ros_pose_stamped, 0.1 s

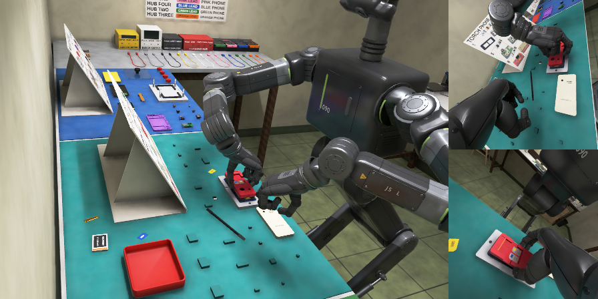R 347 -11 38, 0 0 -100, -100 0 0, 45, tips 15 17 124, 24 77 125, 7 77 125, -10 43 56, -22 41 51. L 379 216 108, 0 -1 -100, -65 76 0, 4, tips 17 -33 107, 18 -61 108, 6 -43 74, -10 -40 66, -21 -39 59. Base. Camera 815 792 634, -39 -79 -47, -92 38 12
right_pose: {position: {x: 0.3470, y: -0.0111, z: 0.0379}, orientation: {x: 0.705, y: -0.709, z: 0.000, w: 0.001}}
right_gripper: {position: 0.0452}
right_thumb: {thumb_x: 0.0155, thumb_y: 0.0165, thumb_z: 0.1243}
right_index: {index_x: 0.0237, index_y: 0.0768, index_z: 0.1250}
right_middle: {middle_x: 0.0067, middle_y: 0.0766, middle_z: 0.1251}
right_ring: {ring_x: -0.0099, ring_y: 0.0431, ring_z: 0.0556}
right_little: {little_x: -0.0217, little_y: 0.0415, little_z: 0.0511}
left_pose: {position: {x: 0.3795, y: 0.2165, z: 0.1082}, orientation: {x: 0.344, y: -0.939, z: 0.003, w: 0.001}}
left_gripper: {position: 0.0038}
left_thumb: {thumb_x: 0.0175, thumb_y: -0.0333, thumb_z: 0.1066}
left_index: {index_x: 0.0179, index_y: -0.0607, index_z: 0.1081}
left_middle: {middle_x: 0.0062, middle_y: -0.0434, middle_z: 0.0741}
left_ring: {ring_x: -0.0097, ring_y: -0.0400, ring_z: 0.0658}
left_little: {little_x: -0.0215, little_y: -0.0392, little_z: 0.0594}
base: {forward: 0.0000, left: 0.0000, turn_left: 0.000}

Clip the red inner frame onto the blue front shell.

right_pose: {position: {x: 0.3459, y: -0.0102, z: 0.0359}, orientation: {x: 0.705, y: -0.709, z: 0.000, w: 0.001}}
right_gripper: {position: 0.0305}
right_thumb: {thumb_x: 0.0180, thumb_y: 0.0456, thumb_z: 0.1173}
right_index: {index_x: 0.0224, index_y: 0.0626, index_z: 0.1223}
right_middle: {middle_x: 0.0055, middle_y: 0.0615, middle_z: 0.1211}
right_ring: {ring_x: -0.0100, ring_y: 0.0434, ring_z: 0.0554}
right_little: {little_x: -0.0213, little_y: 0.0415, little_z: 0.0510}
left_pose: {position: {x: 0.3793, y: 0.2165, z: 0.1083}, orientation: {x: 0.344, y: -0.939, z: 0.002, w: 0.000}}
left_thumb: {thumb_x: 0.0175, thumb_y: -0.0330, thumb_z: 0.1065}
left_index: {index_x: 0.0173, index_y: -0.0607, index_z: 0.1080}
left_middle: {middle_x: 0.0062, middle_y: -0.0434, middle_z: 0.0742}
left_ring: {ring_x: -0.0098, ring_y: -0.0403, ring_z: 0.0656}
left_little: {little_x: -0.0214, little_y: -0.0393, little_z: 0.0588}
